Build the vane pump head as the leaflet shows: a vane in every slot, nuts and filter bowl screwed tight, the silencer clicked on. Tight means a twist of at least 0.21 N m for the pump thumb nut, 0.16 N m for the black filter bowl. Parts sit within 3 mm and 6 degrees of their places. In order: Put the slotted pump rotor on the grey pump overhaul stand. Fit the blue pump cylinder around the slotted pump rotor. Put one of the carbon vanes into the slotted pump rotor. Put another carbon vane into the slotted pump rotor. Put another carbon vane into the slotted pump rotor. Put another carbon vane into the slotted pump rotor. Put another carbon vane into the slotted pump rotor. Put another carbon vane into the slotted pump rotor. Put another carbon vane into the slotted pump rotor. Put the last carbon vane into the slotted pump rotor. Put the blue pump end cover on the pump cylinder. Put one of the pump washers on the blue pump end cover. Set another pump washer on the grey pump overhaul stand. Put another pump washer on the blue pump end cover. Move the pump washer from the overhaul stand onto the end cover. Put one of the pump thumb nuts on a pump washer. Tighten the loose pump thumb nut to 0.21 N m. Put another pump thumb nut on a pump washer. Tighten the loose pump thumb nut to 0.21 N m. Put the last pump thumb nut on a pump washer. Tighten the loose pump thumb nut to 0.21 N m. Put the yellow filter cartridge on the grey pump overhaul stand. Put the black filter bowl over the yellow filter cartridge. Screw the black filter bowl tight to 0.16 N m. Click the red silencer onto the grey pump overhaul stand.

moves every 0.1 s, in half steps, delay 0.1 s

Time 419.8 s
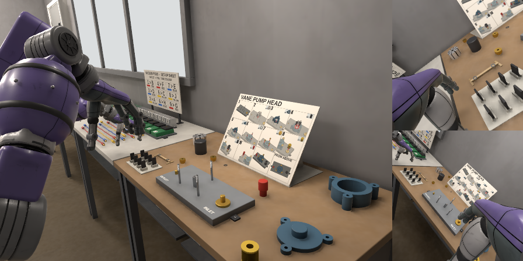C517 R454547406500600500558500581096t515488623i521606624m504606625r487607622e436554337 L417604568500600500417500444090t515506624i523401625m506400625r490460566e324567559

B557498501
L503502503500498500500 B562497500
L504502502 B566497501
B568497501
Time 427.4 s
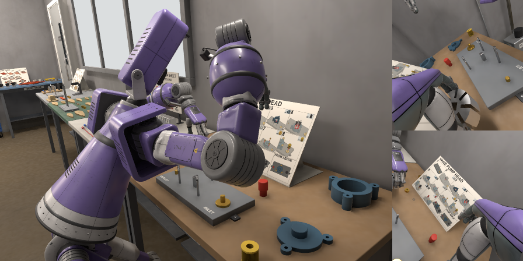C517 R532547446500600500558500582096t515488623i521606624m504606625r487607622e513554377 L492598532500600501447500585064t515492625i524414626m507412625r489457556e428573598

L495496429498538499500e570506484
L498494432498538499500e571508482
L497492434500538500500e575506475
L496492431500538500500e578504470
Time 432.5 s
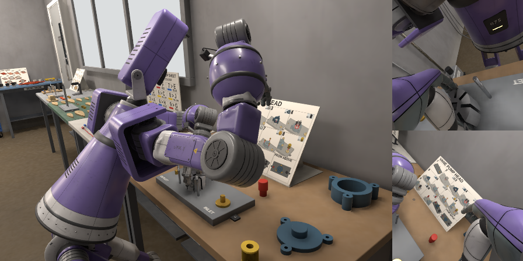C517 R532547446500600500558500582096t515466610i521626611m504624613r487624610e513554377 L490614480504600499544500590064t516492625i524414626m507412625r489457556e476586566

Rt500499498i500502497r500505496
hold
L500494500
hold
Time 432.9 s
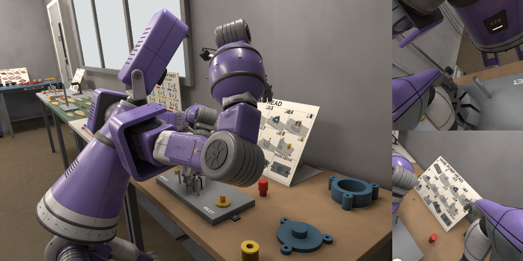C517 R532547446500600500558500582096t515464606i521630607m504630608r487631605e513554377 L490614480504600499544500590064t516492625i524414626m507412625r489457556e477586566

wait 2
Rt500504504i500495504m500496504r500495504 L500500500t500475497i498513499m500513498
Rt500504503i500497502m500499501 Lt500496500i500502500m500502500
Rt500500501i500500501r500499501 Lt500501500i500499500m500499500
Rt500502502i500501500m500499500r500499501 Lt500501500i500498500m500499500
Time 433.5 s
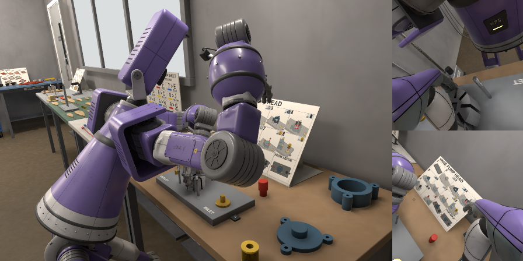C517 R532547446500600500558500582096t515467609i521627609m504628610r487627608e513554377 L490614480504600498544500590067t516494624i524413626m507411625r489457556e476586566

Rt500509506i500494504m500495503 Lt500501500i500498500m500498500
Rt500502502i500496503m500497503 Lt500502500i500498500m500498500
Rt500506503i500494503m500499500 Lt500508499i500493500m500493500r500501503
Rt500496498i500501500m500501501 Lt500510500i500490500m500490500r500501505
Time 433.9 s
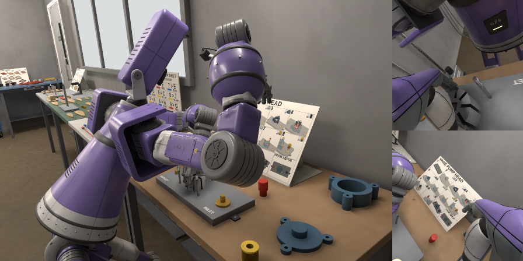C517 R532547446500600500558500582096t515471613i521623612m504625612r487626609e513554377 L490613480504600498544500590074t516497624i524409626m507408626r489457557e476586566

Rt500501501i500499501m500499501 Lt499507500i500493500m500493500r501501505
Rt500506504i500496503m500497502 Lt499502500i499499500m499499500r501501505
R508506501500504500500t500498498i500501499m500499500 L500496500m499503500r500501504
R526520505500514500500t500496497m500501500 L502482501t500499500r500501504
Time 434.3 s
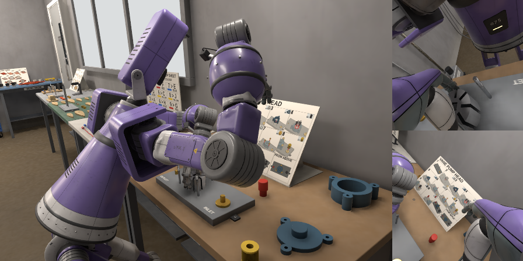C517 R533548446500600500559500581096t515474615i521621614m504624613r487626609e513554377 L490613480504600499544500590086t515504624i524403626m506402626r490459563e477586566

R544536508500524500500 L504464502500498500500t500499500
R560548512500532500500 L504442502500492500500
R568554513500538500500 L501420503500484500500
R569550512501538498500 L498404506500476500500
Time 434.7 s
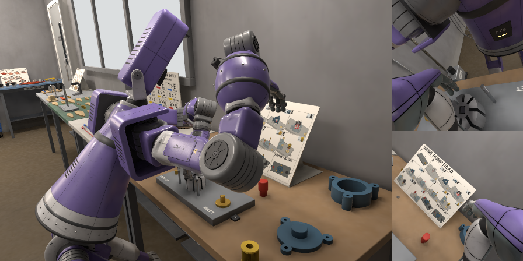C517 R544557449499600500575501566096t515469611i521624611m504625613r487626609e512556376 L490601480504600499539500592084t515503624i523403626m506404626r490459566e479579567

R569548507501538498500 L494394515499470502500
R570552503501538498500 L488392530499468502500e487424531
R571558506498538499500 L481394546499466502500
R567558511499538497500 L476412563499466502500
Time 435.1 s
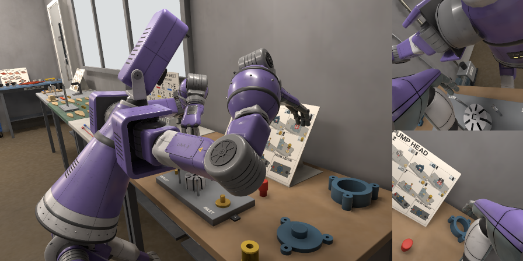C517 R559568450499600500590501543096t515469611i521625611m504625613r487626609e515558378 L488579486504600499517500599084t515503624i523403626m506404626r490459566e476564573

R568556513501538498500 L474430578499466502500
R569554512501538498500 L468450591501468503500
R570554508498538499500 L465470600501468503500
R572552510498538499500 L467486605501468503500
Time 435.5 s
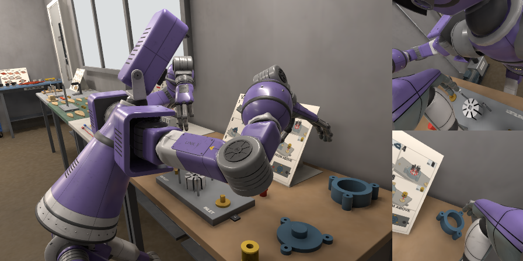C517 R574580452499600500598501518096t515469611i521625611m504625613r487626609e521561384 L481567504503600500493500600084t515503624i523403626m506404626r490459566e460559587

R574554514501538498500e537514541 L466496612499466502500e371512565
R573552513501538498500e535512545 L464502611499466502500
R572552510499538497500 L461502609501466503500
R570552510499538497500 L461502607501468503500
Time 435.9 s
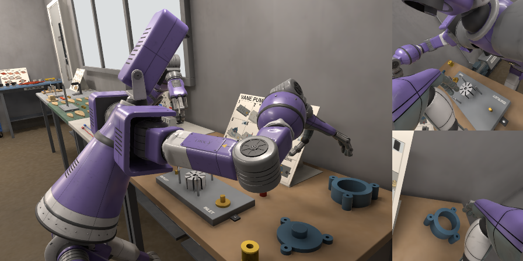C517 R589591454499600500599501490096t515469611i521625611m504625613r487626609e529564393 L474567527503600500468501595084t515503624i523403626m506404626r490459566e432562599

R572554510499540497500 L463502608501468503500
R569554512501538498500 L464502606501468503500
R566556513500538500500 L461502603501466503500
R567558511498538499500 L459502604501466503500
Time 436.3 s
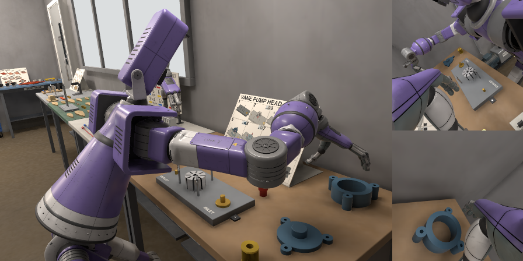C517 R603602456499600500593501463096t515469611i521625611m504625613r487626609e536569406 L466567550501600500446501584084t515503624i523403626m506404626r490459566e402563599

R565550510499536497500 L459500604501466503500
R555540508499530497500 L461500607501466503500
R539526505499522497500 L463502608502468501500e413464455
R520512504 L463504608502468501500
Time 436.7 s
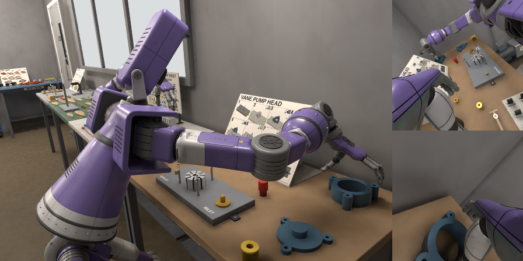C517 R615611458499600500583500444096t515469611i521625611m504625613r487626609e540571420 L457567572500600500427500569084t515503624i523403626m506404626r490459566e378555589

R506502502 L466508601502468501500
L473516586501472503500
L480518563501480503500
L491512533502490501500
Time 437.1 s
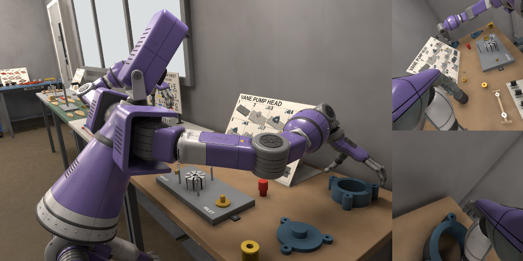C517 R615611458500600500582500443096t515469611i521625611m504625613r487626609e540572420 L451570590499600499415500553084t515503624i523403626m506404626r490459566e370551583

hold
hold
hold
hold
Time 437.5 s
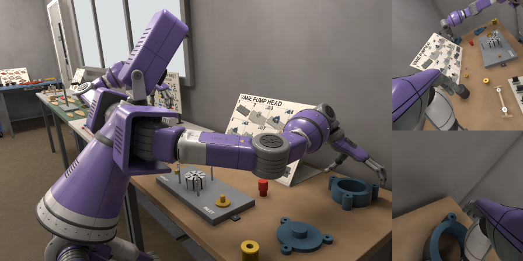C517 R615611458500600500582500443096t515469611i521625611m504625613r487626609e540572420 L451570592500600500415499552084t515503624i523403626m506404626r490459566e369551583

R502522501502500501500
R504542502
R504548502
R501536503
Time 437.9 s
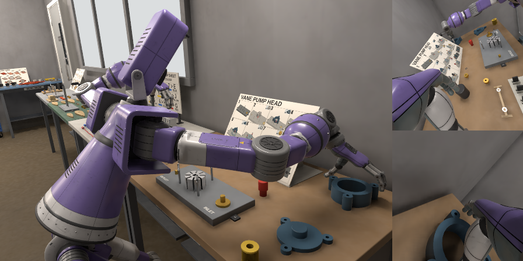C517 R616618458499600500582501443096t515469611i521625611m504625613r487626609e540574421 L451570591499600500415499552084t515503624i523403626m506404626r490459566e369551583

R499520502
hold
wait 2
Rt500504503i500496503m500495504r500495504
hold
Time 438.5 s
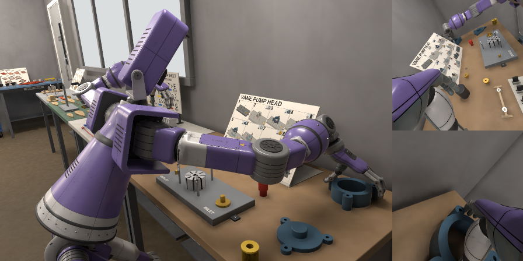C517 R616621459500600500582500443096t515469611i521624611m504625613r487626609e540575421 L451570591499600500415499552084t515503624i523403626m506404626r490459566e369551583

Ri500496503m500494504r500495504
Rt500502502i500497503m500494504r500495504
Ri500497503m500495504r500495504
Rt500502501i500496503m500495503r500495504
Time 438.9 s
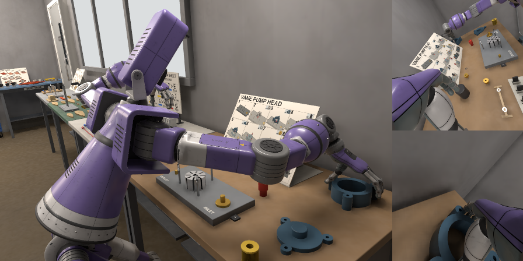C517 R616621459500600500582500443096t515473615i521620615m504618619r487619614e540575421 L451570591499600500415499552084t515503624i523403626m506404626r490459566e369551583

Rt500503501i500494504m500495503r500494504
Rt500504502i500498500m500494503r500493504
Rt500504502i501499500m500495503r500493503
Rt500504503m500495503r500493503
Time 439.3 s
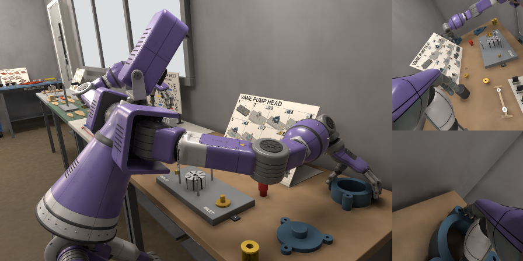C517 R616620458500600500582500442096t515477617i520618617m504611623r488611620e540575421 L451570591499600500415499552084t515503624i523403626m506404626r490459566e369551583

Rt500504502i501501499m500495502r500494502
Rt500503502i501501500m500495501r500496501
Rt500503502m500500499r500499500
Rt500504503i500501500m500501500
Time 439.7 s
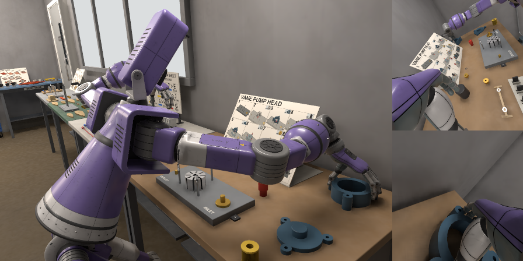C517 R616621458500600500582500443096t515481619i521620616m504608624r487606621e540575421 L451570591499600500415499552084t515503624i523403626m506404626r490459566e369551583

Rt500505502i500497502m500498501r500503499
Rt501517504i500490504m500493502r500502500
Rt501529505i500484506m500488502r500497501
Rt501529504i500484505m500487501
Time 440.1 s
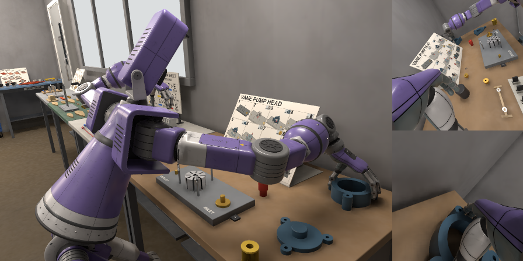C517 R616620459500600500582500443096t515487621i519616617m504609625r487608621e540575421 L451570591500600500415499552084t515503624i523403626m506404626r490459566e369551583

Rt500528504i501486505m500485502r500495501
Rt500527504i502488505m500484502
Ri503490504
Rr500500501
hold
R502492501t499526503i504492503m499484501r500494502
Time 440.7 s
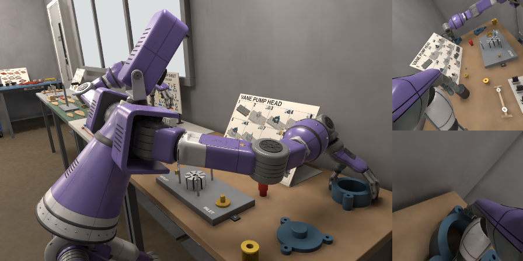C517 R616620459501600500582500443096t516489622i518609619m505610625r487610621e540575421 L451570591500600500415499552084t515503624i523403626m506404626r490459566e369551583

R502474501i504495502m498481501
R500448500500496500500
R496424500500494500500
R494406500500492500500t496524503i504495502m498480502r500492502
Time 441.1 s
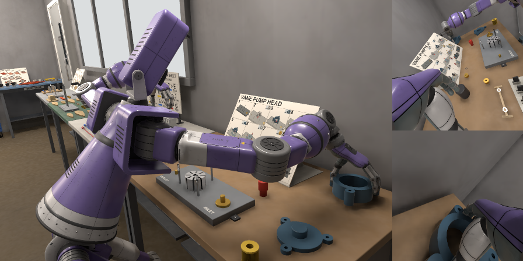C517 R616612459500600500583500444096t517490623i519610619m505611624r487609621e540572420 L451570591499600500415499552084t515503624i523403626m506404626r490459566e370551583

R496406500499490502500
R493406501499490502500t495523502i505495502m498479502r500491502
R487406505500490500500
R478402510500490500500t494523502m498478502r501489503
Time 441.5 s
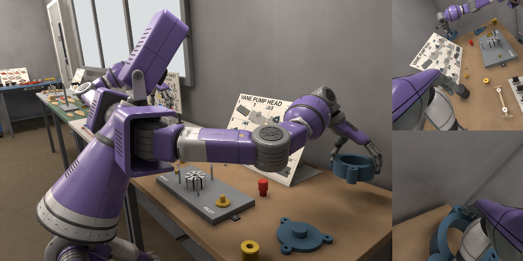C517 R614593459500600501587501451096t517490623i519611619m505612624r487610620e541564419 L451570591499600500415499552084t515503624i523403626m506404626r490459566e370551583

R472406510500492500500
R465408516500490500500
R459412520500490500500t494522502i506495502
R452422527500490500500e498456499
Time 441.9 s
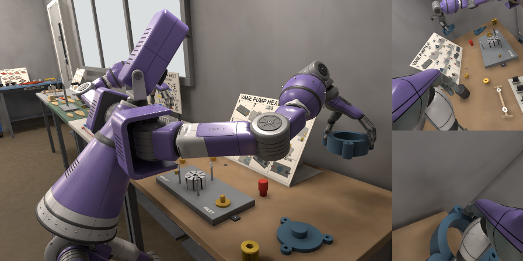C517 R607575462500600501590501457096t516490623i519611619m505612624r487610620e540557419 L451570591499600500415499552084t515503624i523403626m506404626r490459566e370551583

R443434532497490501500e491442496
R435450536497490501500t494522502i506496502m497477502r500487503e488442488
R426468536499490502500e487456484
R424482537500490500500e487458484 Le500500500
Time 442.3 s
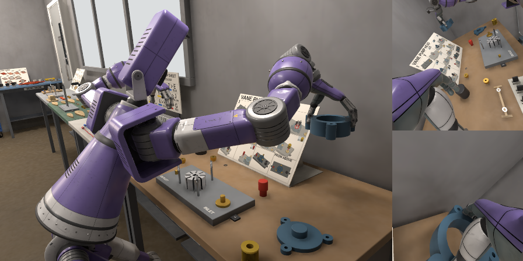C517 R594565470500600500593500464096t516490623i520611620m505612624r487610620e538546417 L451570592500600500415499552084t515503624i523403626m506404626r490459566e369550583

R424498537499492502500e485458485
R421500538499492502500e486460492
R421496538501490503500t494522502i506497501m497476502e490468498
R419494542499490502500e497480512
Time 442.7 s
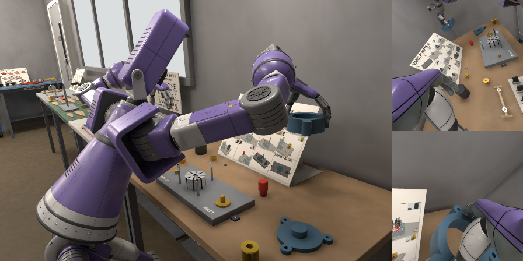C517 R577565478500600500595500470096t515490623i520610620m505611625r487610621e536539415 L451570592499600500415499552084t515503624i523403626m506404626r490459566e370551583

R420494547500490500500e497474518
R422496552500490500500e495468526
R424494557499490502500t493521502i507498501r501487503e499470539
R431494562499492502500e503476549
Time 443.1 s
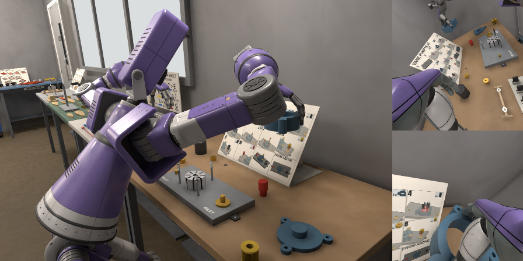C517 R561565488500600500597500477096t515490623i520610620m504612624r487610621e535533420 L451570591499600500415499552084t515503624i523403626m506404626r490459566e370551583

R436492569499490502500e501474559
R440494575499490502500e493462564
R444494576500490500500e488460569
R445492579500490500500t495521502i507499500r501486504e489468573
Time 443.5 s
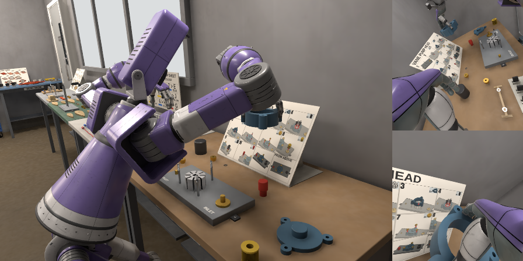C517 R549564503500600500599500484096t514490623i520610620m505611625r487610620e534527433 L451570591499600501415499552084t515503624i523403626m506404626r490459566e370551583

R452496578500490500500e491482574
R460498579500490500500e491490574
R464498580500490500500e487492577
R465496583500492500500e483494577
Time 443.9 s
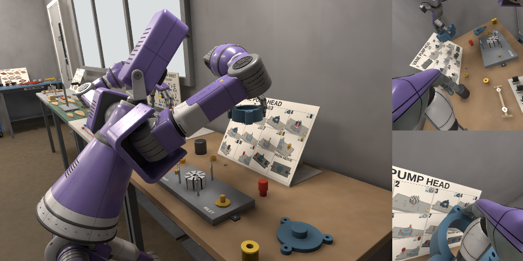C517 R540565520500600500600500491096t514490623i521610619m505612624r488610621e532524449 L451570592499600501415499552084t515503624i523403626m506404626r490459566e370551583

R468498582502492501500t496520502i506500500m497475502r500485504e478494573
R469498585500490500500
R470496583500490500500
R465498587500490500500
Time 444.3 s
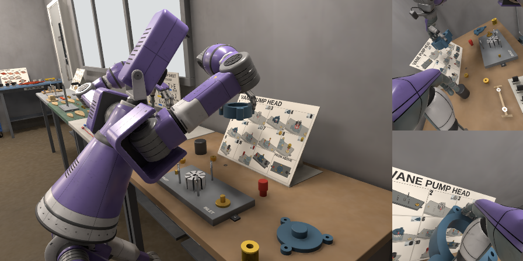C517 R533565538499600500600501497096t515489623i522610619m502611625r487609621e527523466 L451570591499600501415499552084t515503624i523403626m506404626r490459566e370551583

R469500585501490498500
R470506581501490498500i503500500m500476502
R471510579503490499500
R475518565502492501500
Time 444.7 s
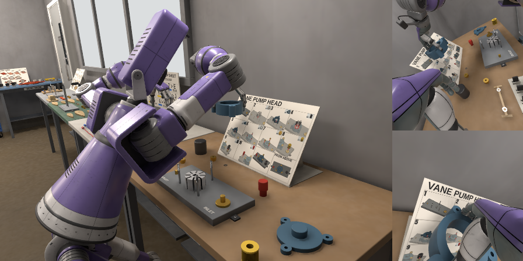C517 R527567555499600500600501504096t515489623i522610619m502611625r487609621e519526481 L451570592499600501415499552084t515503624i523403626m506404626r490459566e370551583

R484528548500492500500
R493526527
Rt494519501i502500500m501475502
R500498500
